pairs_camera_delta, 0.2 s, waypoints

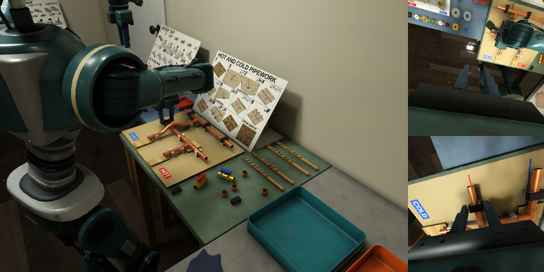R -161 -69 1200, -1 82 58, 82 -32 47, 37. L -298 -351 1049, -1 82 58, 57 48 -67, 30. Base. Camera 683, 1 -82 -58

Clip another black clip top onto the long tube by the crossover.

R: position x=+0 y=-2 z=-1 rotation rx=+0.0 ry=+0.0 rz=+0.0 | L: rotation rx=+0.0 ry=+0.0 rz=+0.0 | base forward=+0 left=+0 turn_left=+0.0
